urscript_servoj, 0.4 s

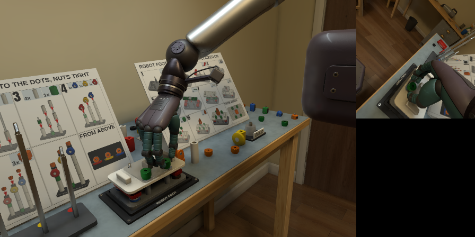R joints 44 82 58 103 -46 39 -77, 431 107 82, 0 -1 -100, -23 97 -1, 30, tips 16 24 124, 24 69 125, 7 69 125, -10 41 61, -22 39 56. Torso joints 869. Base. Camera 52 398 329, 71 -63 -31, -68 -73 -6
servoj([0.7747, 1.4365, 1.0118, 1.8029, -0.8030, 0.6811, -1.3435])
rq_move(176)
set_thumb([0.016, 0.024, 0.124])
set_index([0.024, 0.069, 0.125])
set_middle([0.007, 0.069, 0.125])
set_ring([-0.010, 0.041, 0.061])
set_little([-0.022, 0.039, 0.056])
set_torso([0.869])
set_base([0.000, 0.000, 0.0000])

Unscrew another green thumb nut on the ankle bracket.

servoj([0.4583, 1.0455, 0.5131, 2.1439, -0.4193, -0.3352, -0.6638])
rq_move(178)
set_thumb([0.015, 0.025, 0.124])
set_middle([0.007, 0.070, 0.125])
set_ring([-0.010, 0.040, 0.066])
set_little([-0.021, 0.039, 0.059])
set_torso([0.866])
set_base([0.000, 0.000, 0.0002])
